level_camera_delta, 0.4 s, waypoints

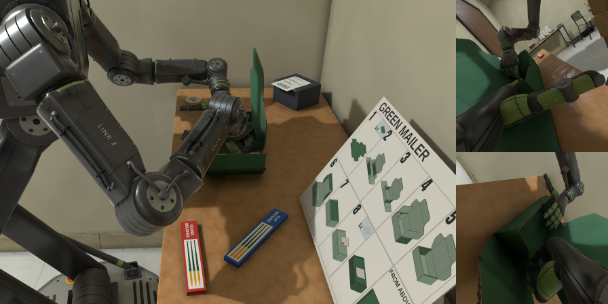R 57 590 908, 43 90 -4, -13 10 99, 0, tips 18 36 106, 20 50 107, 7 45 63, -10 43 56, -22 41 51. L -13 631 1119, 6 93 -37, -16 38 91, 96, tips 123 -4 34, 27 -144 97, 4 -154 102, -18 -145 97, -39 -124 84. Base. Camera 1422, 1 52 85, 100 -2 0

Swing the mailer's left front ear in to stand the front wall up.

R500502499500500500500t504512495i502489493m500500500r500500500l501499501 L502503501500500500500t500500499i500500500m500500500r500500500l496497495 B500500500
